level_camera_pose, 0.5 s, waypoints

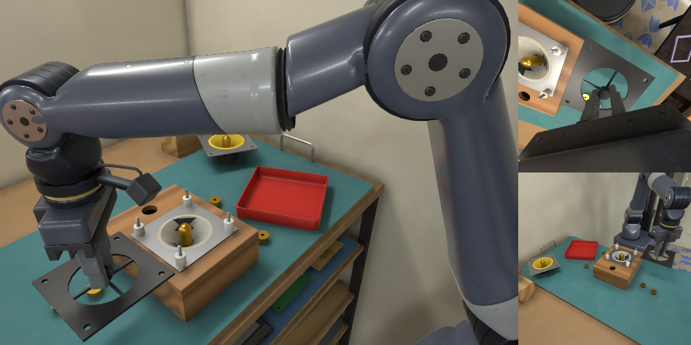R -200 364 347, 1 100 0, 9 0 -100, 20. Camera 511, 0 53 85, 100 0 0
R450591337501600500509500400020

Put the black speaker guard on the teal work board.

R446616330501600499509499400000
